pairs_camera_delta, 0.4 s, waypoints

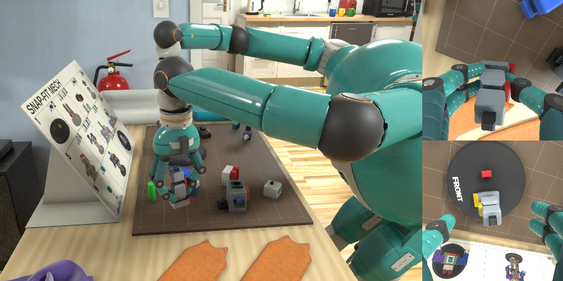R -104 -49 994, 3 94 33, 44 29 -85, 88, tips 0 -53 145, 12 52 147, -12 52 147. L -66 102 722, -1 91 41, 88 -18 43, 18, tips 0 18 144, 12 -16 146, -12 -16 146. Base. Camera 1302, 1 -91 -41

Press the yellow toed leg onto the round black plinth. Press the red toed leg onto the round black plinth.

R: position x=+6 y=-45 z=-6 rotation rx=+0.5 ry=-0.2 rz=+0.4 grip=+1 thumb thumb_x=+0 thumb_y=+0 thumb_z=+0 index index_x=+0 index_y=+0 index_z=+0 middle middle_x=+0 middle_y=+0 middle_z=+0 | L: position x=+0 y=-45 z=-18 rotation rx=-0.4 ry=-10.9 rz=-5.2 grip=-15 thumb thumb_x=+0 thumb_y=-26 thumb_z=-12 index index_x=+0 index_y=+23 index_z=-11 middle middle_x=+0 middle_y=+25 middle_z=-12
